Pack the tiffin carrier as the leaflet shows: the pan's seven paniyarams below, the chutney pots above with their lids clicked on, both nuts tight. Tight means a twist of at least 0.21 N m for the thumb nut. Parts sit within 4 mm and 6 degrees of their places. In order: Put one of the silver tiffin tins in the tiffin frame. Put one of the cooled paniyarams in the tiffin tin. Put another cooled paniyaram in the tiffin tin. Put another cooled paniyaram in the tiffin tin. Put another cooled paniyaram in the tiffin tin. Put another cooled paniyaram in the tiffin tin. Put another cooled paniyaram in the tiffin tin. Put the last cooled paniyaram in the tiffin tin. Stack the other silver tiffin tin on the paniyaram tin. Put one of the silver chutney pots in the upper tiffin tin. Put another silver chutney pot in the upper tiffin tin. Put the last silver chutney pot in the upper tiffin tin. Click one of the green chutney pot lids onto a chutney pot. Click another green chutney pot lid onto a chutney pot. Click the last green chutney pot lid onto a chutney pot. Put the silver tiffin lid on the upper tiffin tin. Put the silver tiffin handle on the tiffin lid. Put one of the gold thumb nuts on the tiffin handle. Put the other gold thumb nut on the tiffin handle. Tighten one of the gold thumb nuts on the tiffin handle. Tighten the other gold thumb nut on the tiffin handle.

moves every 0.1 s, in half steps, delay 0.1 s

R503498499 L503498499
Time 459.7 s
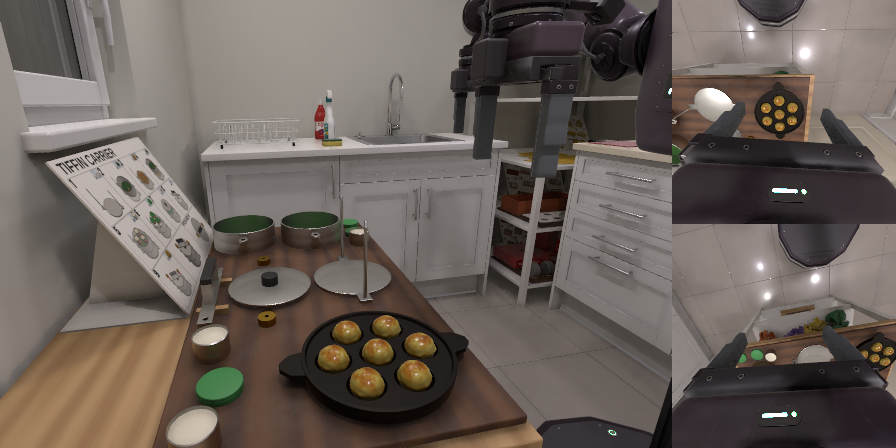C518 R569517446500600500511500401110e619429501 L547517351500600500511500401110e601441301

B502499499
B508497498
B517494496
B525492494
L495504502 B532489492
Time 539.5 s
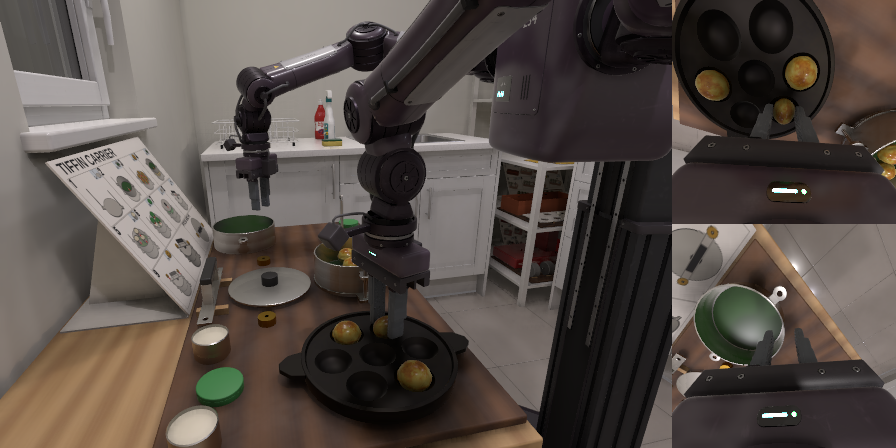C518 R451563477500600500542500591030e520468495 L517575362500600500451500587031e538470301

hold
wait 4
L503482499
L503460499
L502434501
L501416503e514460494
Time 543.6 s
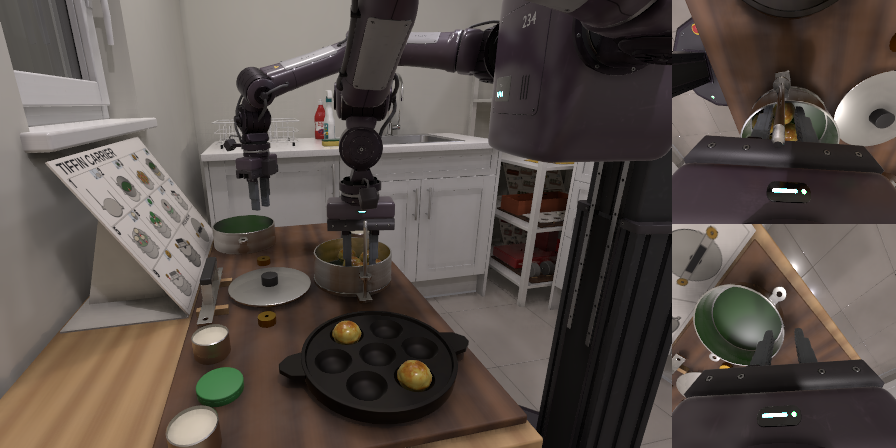C518 R451563477500600500542500591030e520468495 L510572400500600500400500501031e519464337

L499506502
L500504500500500500515
L503502499500500500509
hold
hold
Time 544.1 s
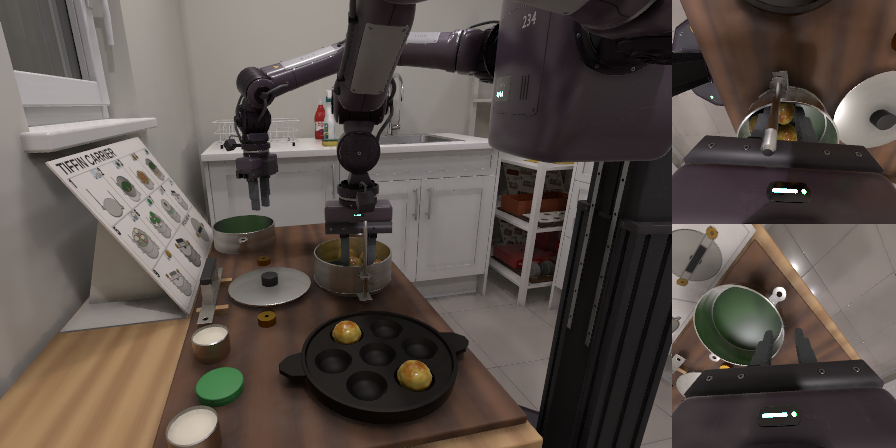C518 R451563477500600500542500591030e520468495 L509573400501600500400501500031e518465338

hold
hold
L501496498
L501480498
L504462497
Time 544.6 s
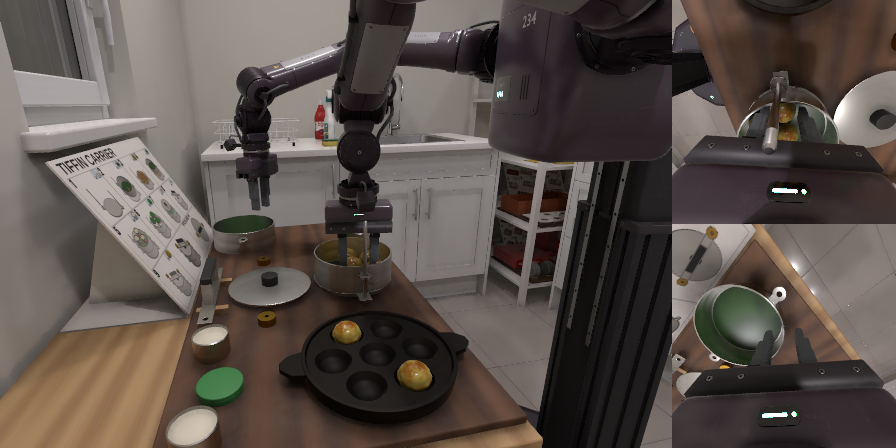C518 R451563477500600500542500591030e520468495 L509572400501600500400501500040e518465338

L504454497
L502454496
L502460492e509474491
L506466480500500500505
L511478452500498500500
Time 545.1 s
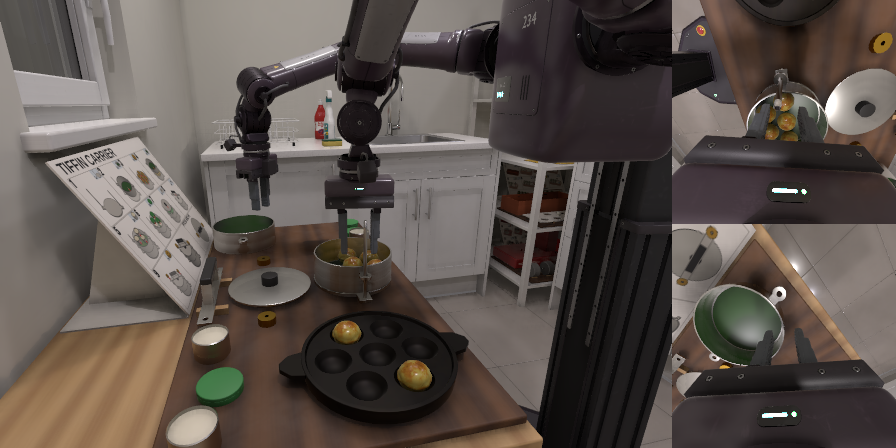C518 R451563477500600500542500591030e520468495 L509561399500600500400500500040e520459335

L516490425
L522502401500496500500
L527508388500496500500e553500406
L527510383500496500500
L527510383500496500500
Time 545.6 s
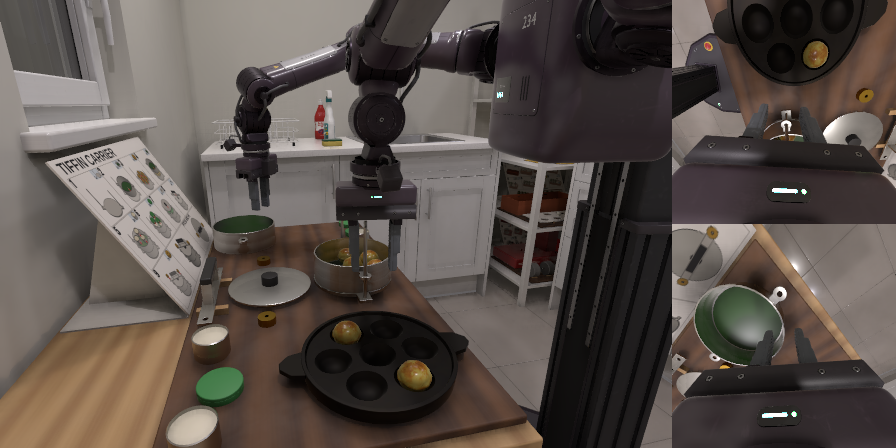C518 R451563477500600500542500591030e520468495 L515560375500600500400500498045e531457314

L527510383500494500500
L525508387e597540413
L524508397498496499500
L521508412498496499500
L514504438
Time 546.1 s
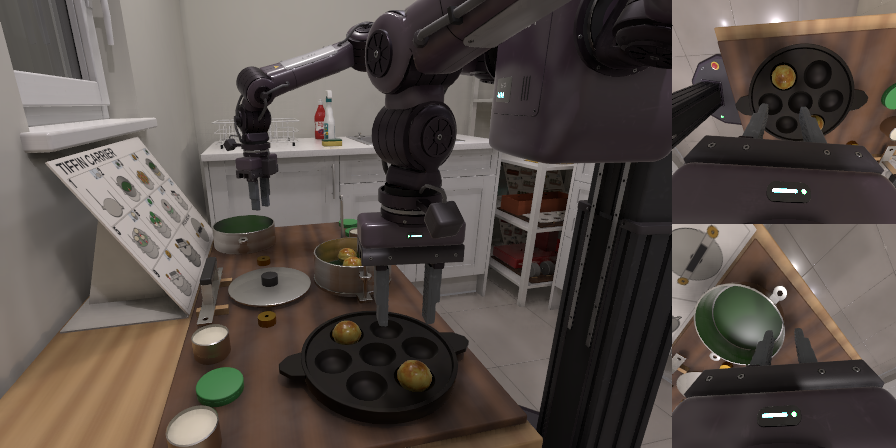C518 R451563477500600500542500591030e520468495 L521563345501600501400501493045e556465289

L510502460499498502500
L506500480
hold
hold
hold
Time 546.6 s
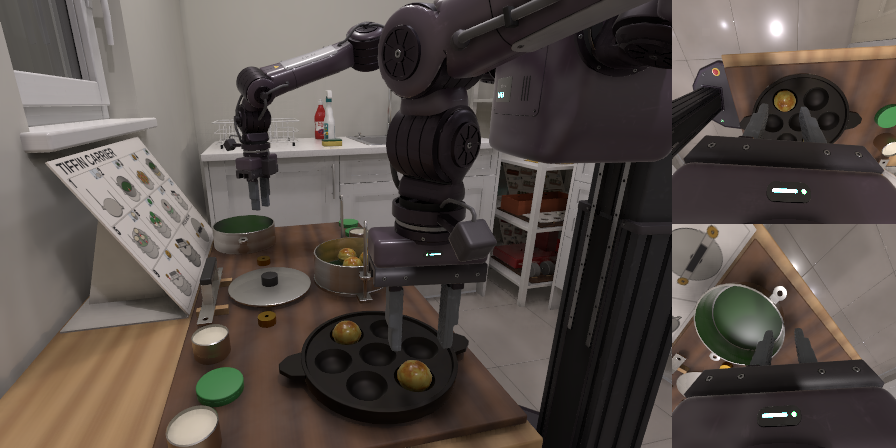C518 R451563477500600500542500591030e520468494 L523564337500600500400500492045e568470284

hold
hold
L503500504
hold
L501498503
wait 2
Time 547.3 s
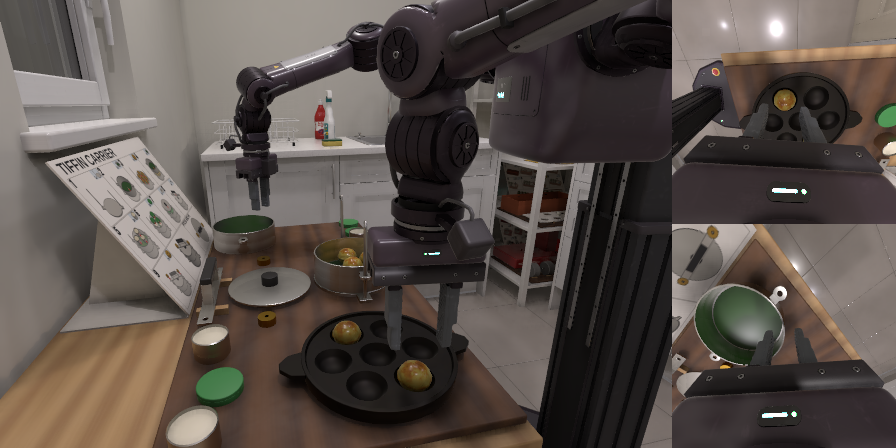C518 R451563477500600500542500591030e520468495 L523564337500600500400500492045e567469284

hold
L502512501
L501528503e480510508
L499540502e478516507
L499544502e478520509
L502536501500500500500e484516505
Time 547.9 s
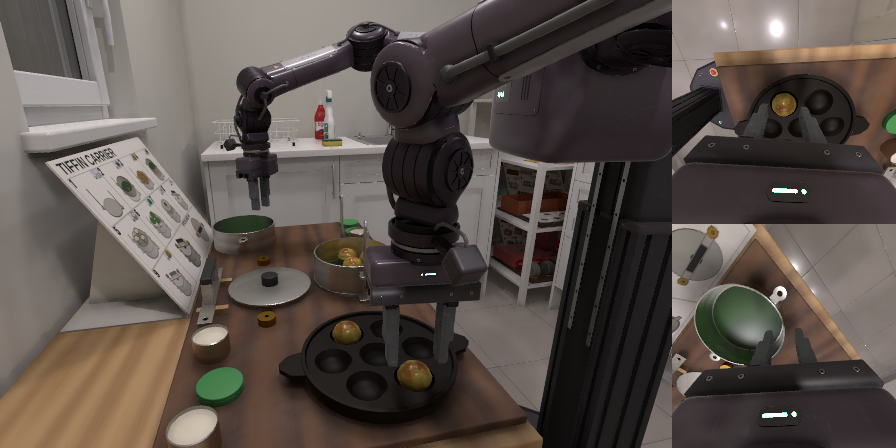C518 R451563477500600500542500591030e520468495 L522569338500600500400500492045e565471285

L504524502e489512503
L502510501
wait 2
L503500499500500500497
L502500501500500500508
hold
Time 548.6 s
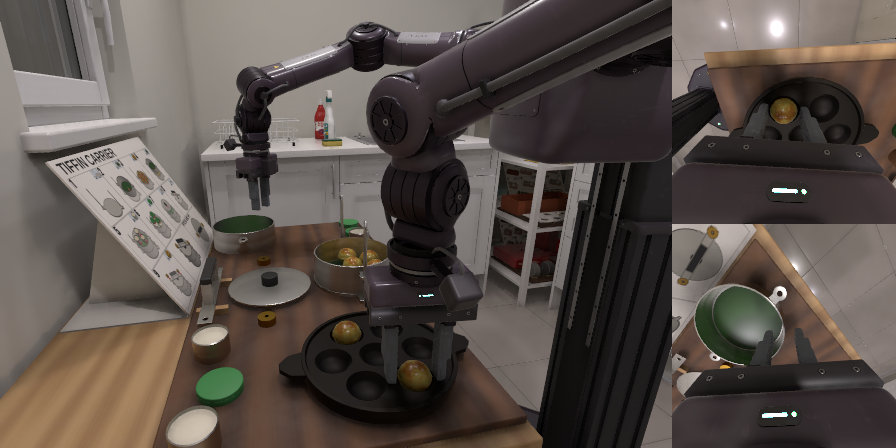C518 R451563477500600500542500591030e520468495 L522575338500600500400500492045e563474285

hold
hold
L503498499499500502497
L504498500
hold
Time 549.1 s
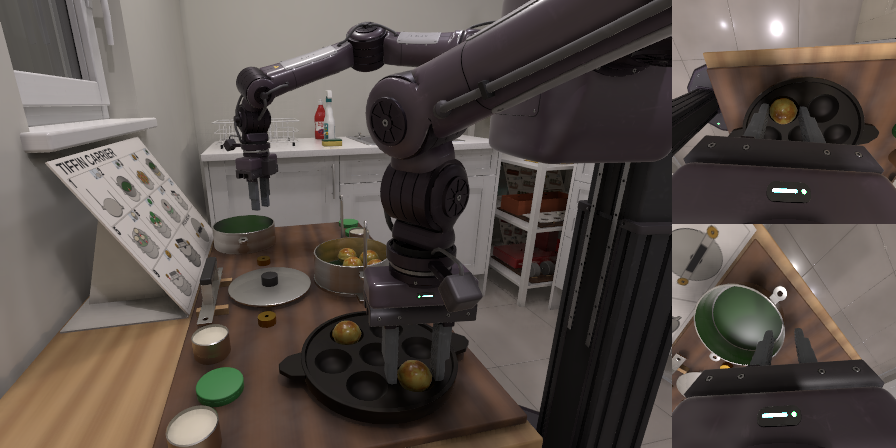C518 R451563477500600500542500591030e520468495 L522575338500600500400500492043e563474285

L502500501500500500508
L502500501500500500497
hold
hold
hold
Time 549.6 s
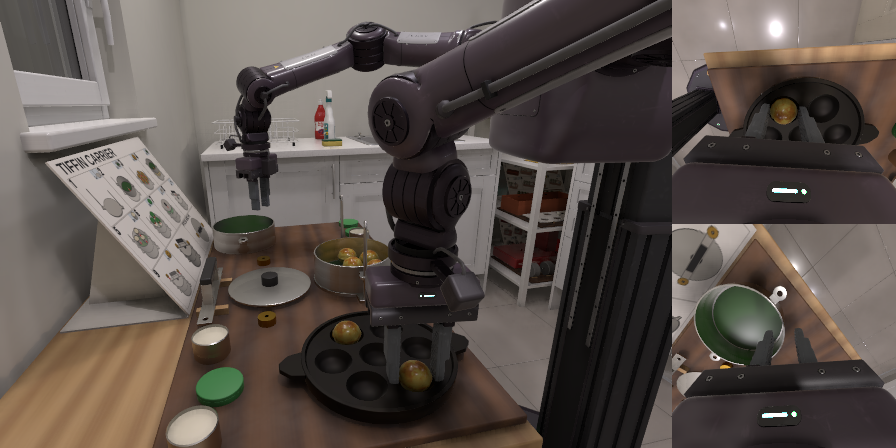C518 R451563477500600500542500591030e520468495 L522575338500600500400500492041e563474285

hold
L502498501500500500497
hold
hold
L502500501500500500497
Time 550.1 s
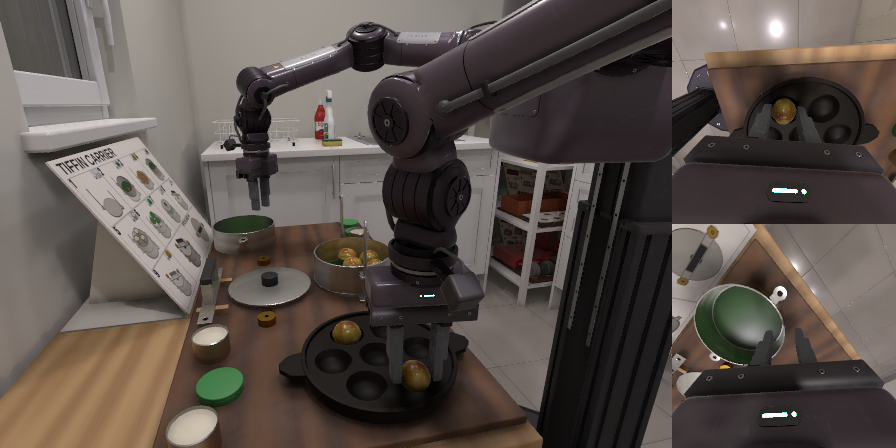C518 R451563477500600500542500591030e520468495 L522575338500600500400500492035e563474285

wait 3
L502498501500500500497
L502498501500500500496
L502498501500500500508
L502500501500500500508
hold
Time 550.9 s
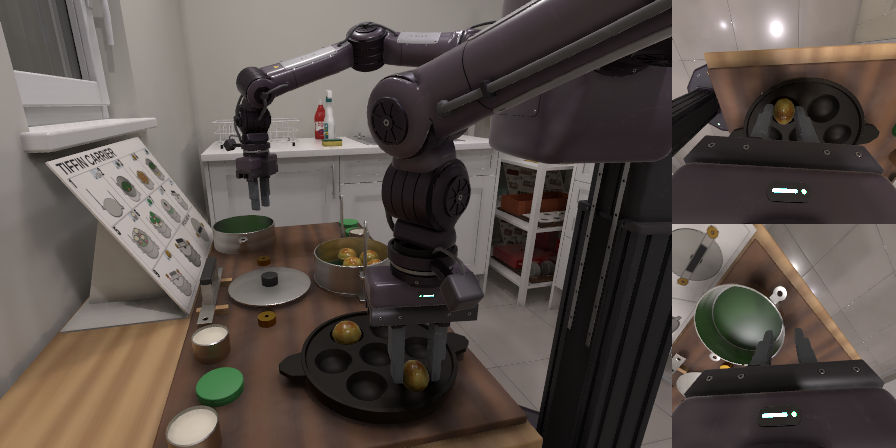C518 R451563477500600500542500591030e520468495 L522575338500600500400500492031e563474285

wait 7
L501482503
L498464508500504500500
L491458527500514500500
L481460549500524500500
L469466572500536500500
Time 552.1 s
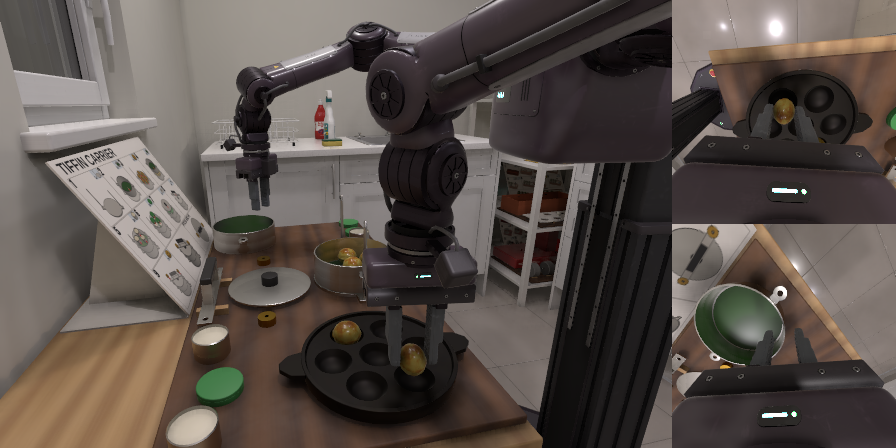C518 R451563477500600500542500591030e520468495 L521569340500600500400500497031e562472286

L458474589500546500500
L456478599500550500500e401470575
L456476603500552500500e408472583
L457476604502552501500e419474591
L458476602502552501500
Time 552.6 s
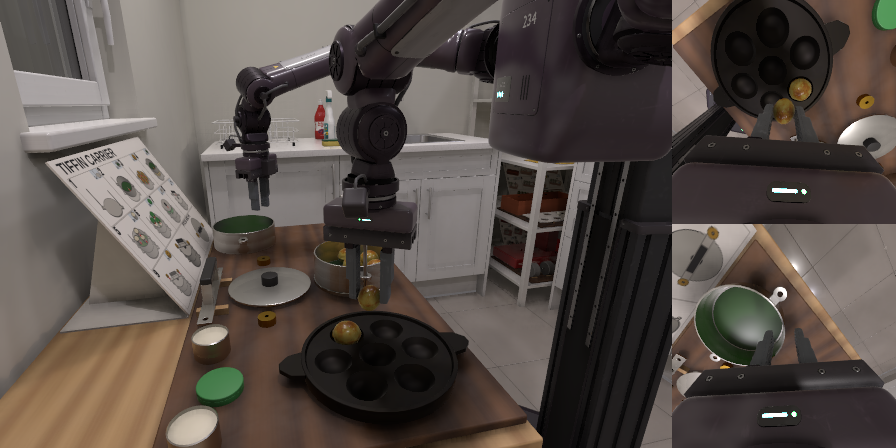C518 R451563477500600500542500591030e520468495 L510562364501600500408501539031e538465303

L462474604501552503500
L470476606502552501500
L481480598500548500500
L491486588500542500500
L497502566502532501500
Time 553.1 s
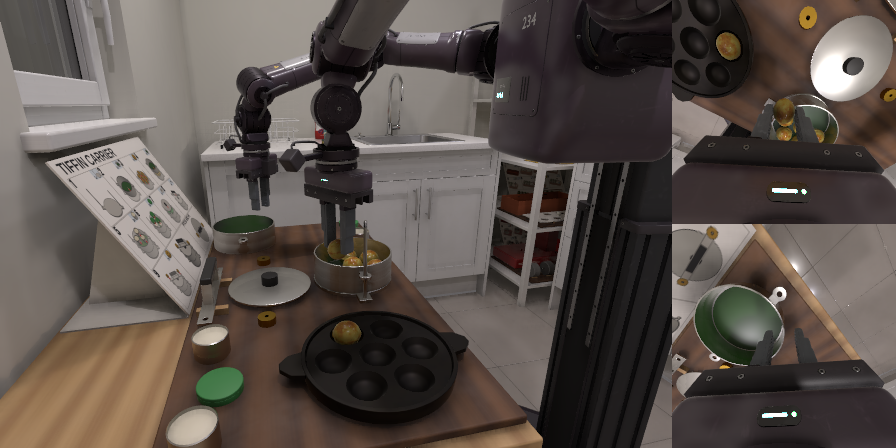C518 R451563477500600500542500591030e520468495 L500556393501600500437501578031e523460328

L499518542502520501500e486504545
L500526518
L502530505
L503542499
L502550496
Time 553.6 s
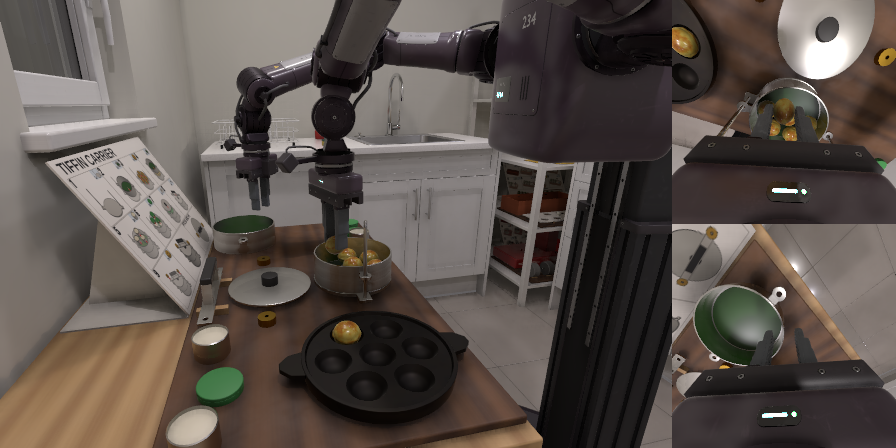C518 R451563477500600500542500591030e520468495 L499561404501600500451500587031e519462339

L502546496499502502500
L501534498
L503518499
hold
hold
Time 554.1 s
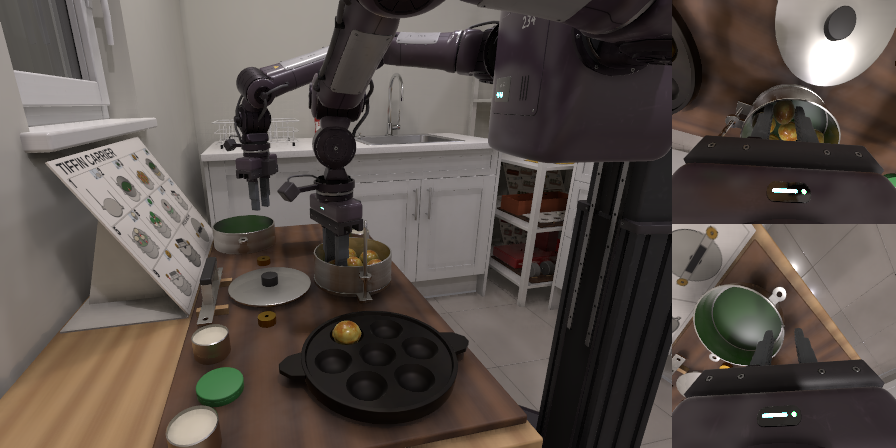C518 R451563477500600500542500591030e520468495 L499572403500600499452500588031e517468341

hold
hold
L502498496
hold
L502498496
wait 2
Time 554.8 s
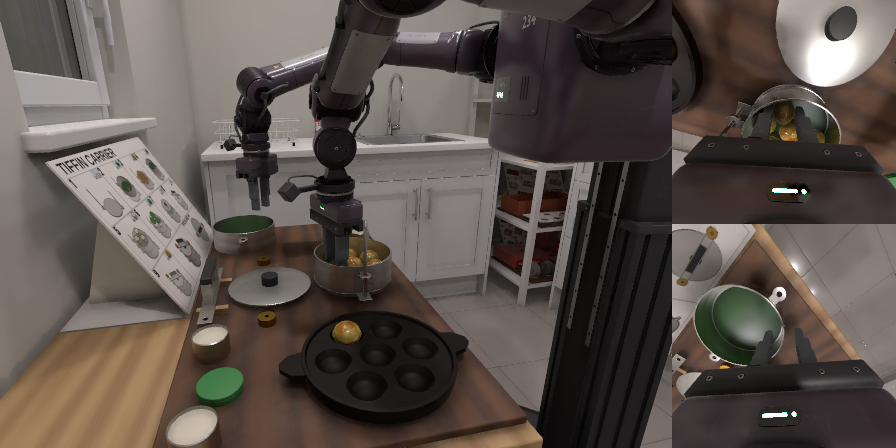C518 R451563477500600500542500591030e520468495 L499572403500600500452500588031e517468340

hold
L500502500
L498506504
L499506502
L500504500500500500514
L501500498500500500509
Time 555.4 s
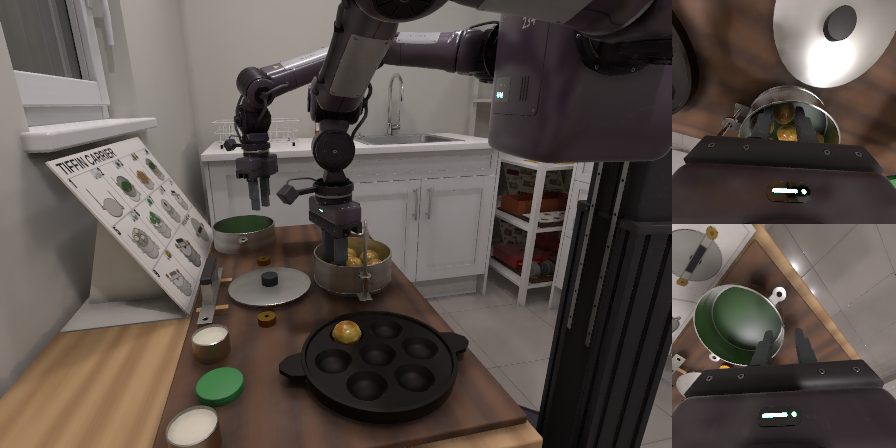C518 R451563477500600500542500591030e520468495 L499573404500600499452501588031e517468341

hold
hold
hold
hold
L503496499
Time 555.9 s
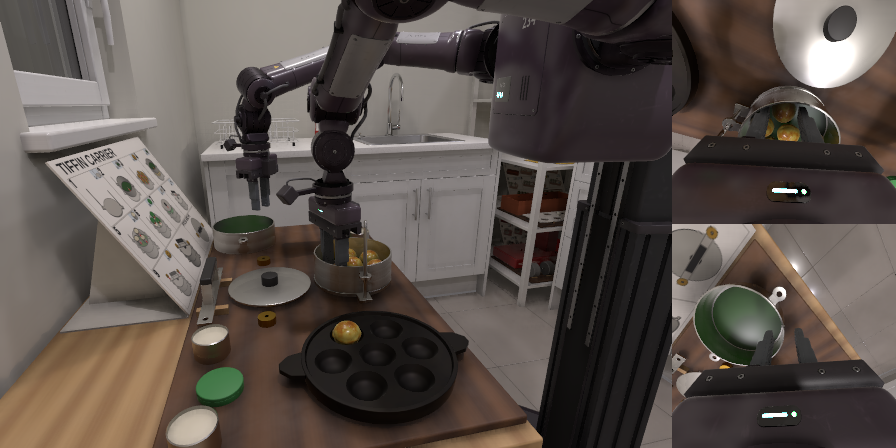C518 R451563477500600500542500591030e520468495 L498573404500600499452501588040e517469341

L503482499
L503466499
L504456497
L502454496
L501460494500502500500
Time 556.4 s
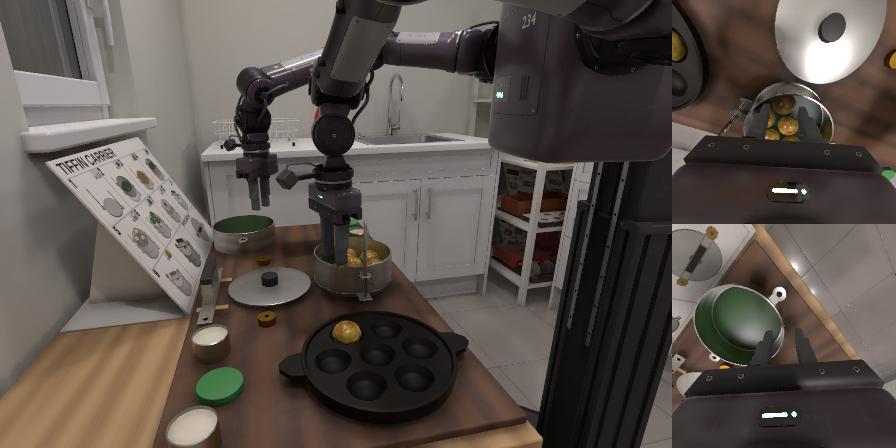C518 R451563477500600500542500591030e520468495 L499565404500600499452500588040e518465340

L502468488500506500505
L504478466500522500500e512476472
L508488441501538498500e519476456
L510500415501552498500
L510508397500564500500
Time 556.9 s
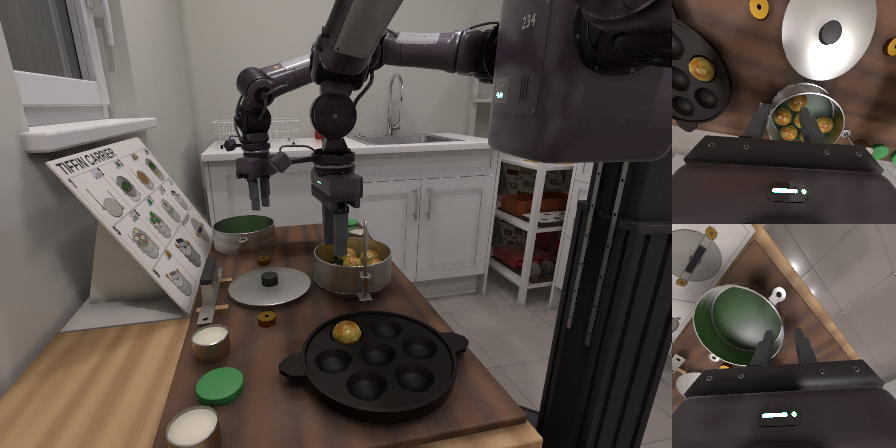C518 R451563478500600500542500591030e520468495 L499559394500600500471500596045e521459333

L511512391502570501500
L511514391500570500500
L509512404500564500500
L508510419500554500500e538510443
L508506441500538500500e528518458
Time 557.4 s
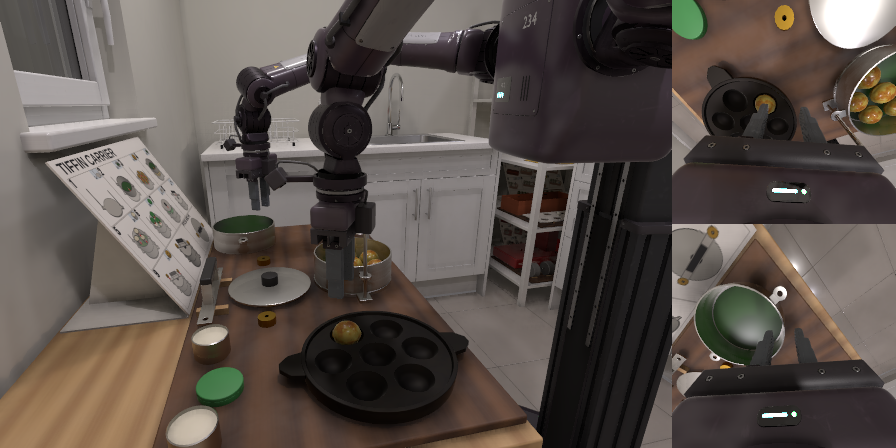C518 R451563477500600500542500591030e520468495 L502563366500600500533500594045e533457311

L504504462500526500500e518516473
L503502481e507510490
Le497508501
L502498501497500501500
hold
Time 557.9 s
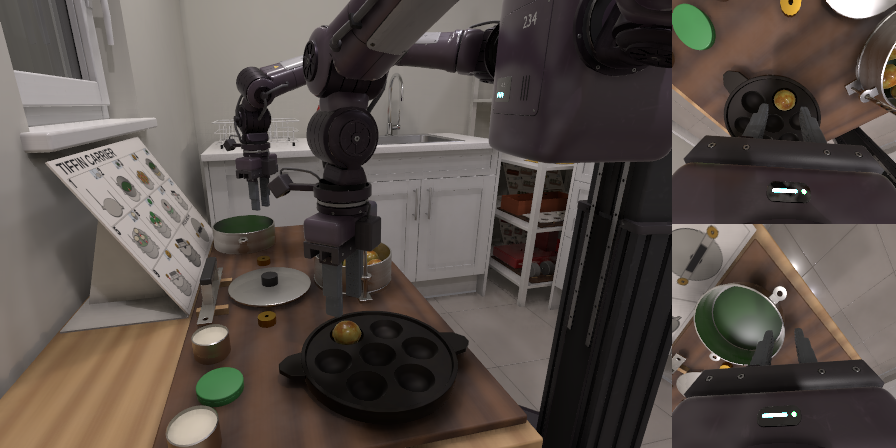C518 R451563477500600500542500591030e520468495 L502564359500600500548500588045e538460304

L502498501500500500500
hold
L502500501
L501514503
L499528502
L499538502
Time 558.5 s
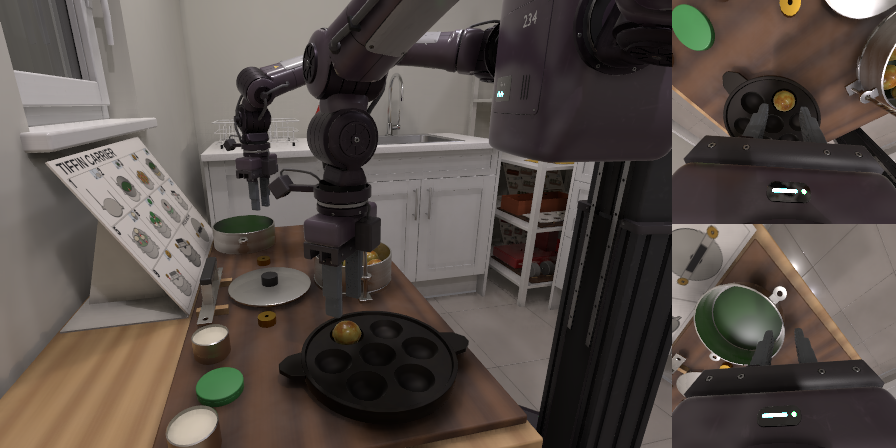C518 R451563477500600500542500591030e520468495 L502565359500600500548500588045e538460304

L501542503
L502536501e488534505
L503524499e496530500
L503512499e498516499
hold
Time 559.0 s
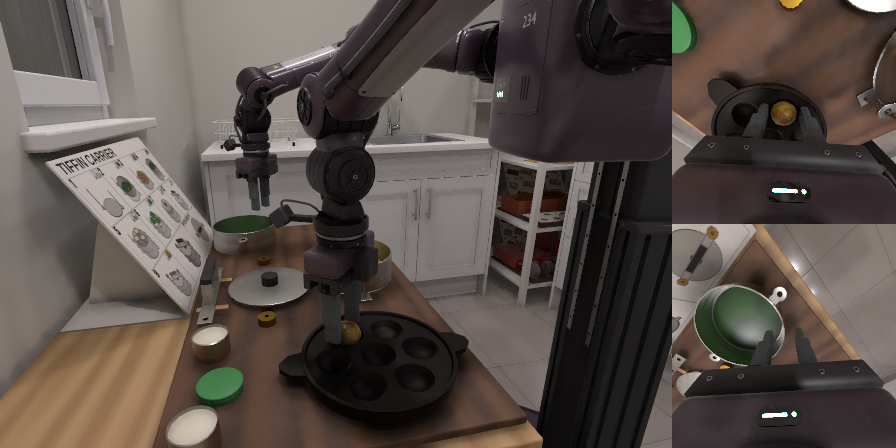C518 R451563477500600500542500591030e520468495 L502575360500600500548500588045e535467305

hold
L502498501500500500497
L502498501500500500496
L502498501500500500508
hold
L503500499500500500497
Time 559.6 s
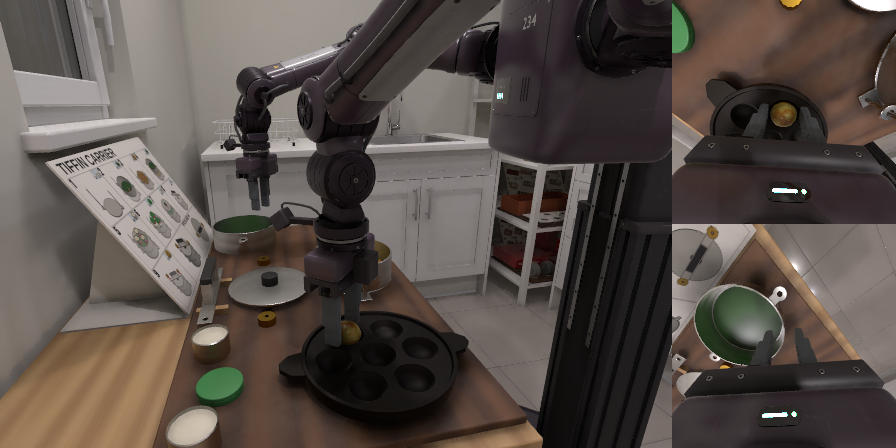C518 R451563477500600500542500591030e520468495 L502575360500600500548500588042e535468305

hold
hold
hold
L502498501499500502497
hold
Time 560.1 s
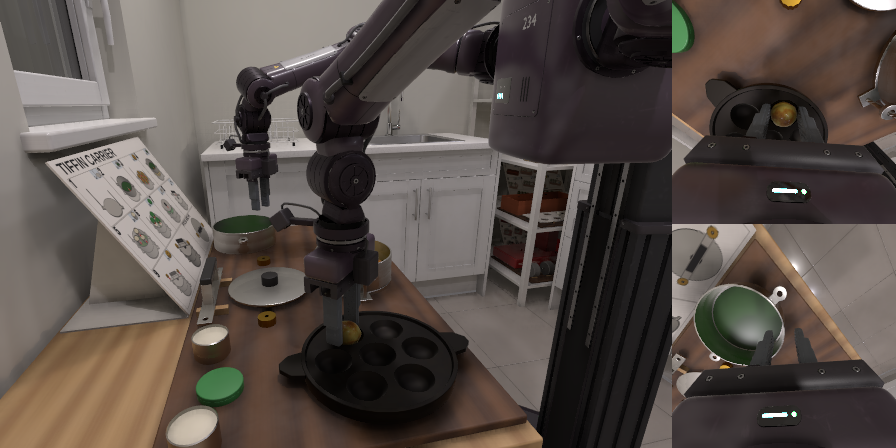C518 R451563477500600500542500591030e520468495 L502575360500600500548500588039e535468305

L502498501500500500500
L503498499500500500497
hold
hold
L502498501500500500497
hold
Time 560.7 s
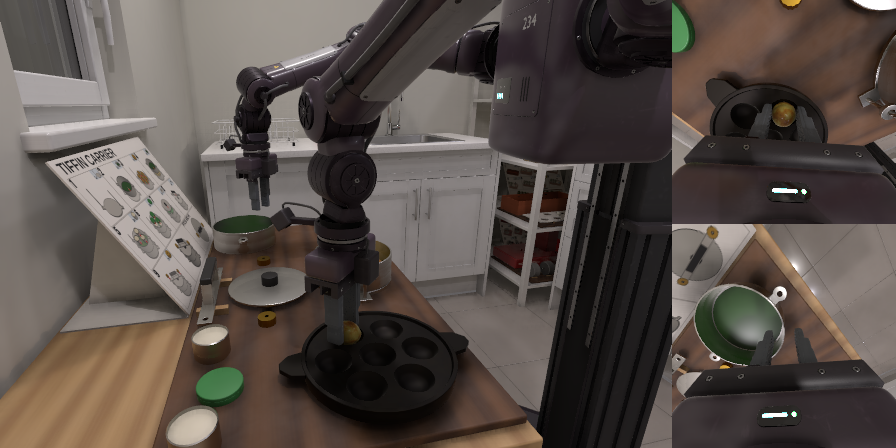C518 R451563477500600500542500591030e520468495 L502575359500600500548500588035e535468305

hold
hold
L503500499500500500497
L503500499500500500496
L500498500500500500508
L500498500500500500508
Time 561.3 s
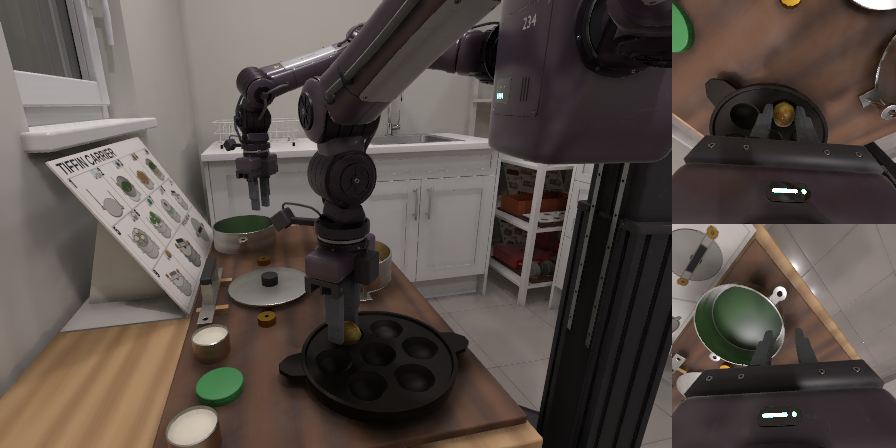C518 R451563477500600500542500591030e520468495 L502575360500600500548500588031e535468305

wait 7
L504498502
hold
hold
hold
hold
hold
hold
L502484501
